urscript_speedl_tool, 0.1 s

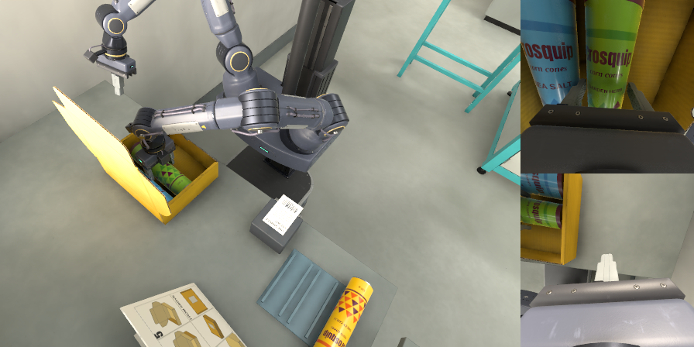R -384 766 767, -11 97 -24, -91 0 41, 0. L -232 887 551, 1 100 0, 63 0 77, 76. Base. Camera 927, 9 84 53, 99 -11 0

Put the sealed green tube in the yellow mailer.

speedl(in_tool([0.000, 0.000, 0.000, 0.00, 0.00, 0.00]), a=5) # right
rq_move(255) # right
speedl(in_tool([0.000, 0.000, 0.000, 0.00, 0.00, 0.00]), a=5) # left
rq_move(79) # left
set_base([0.000, 0.000, 0.00])
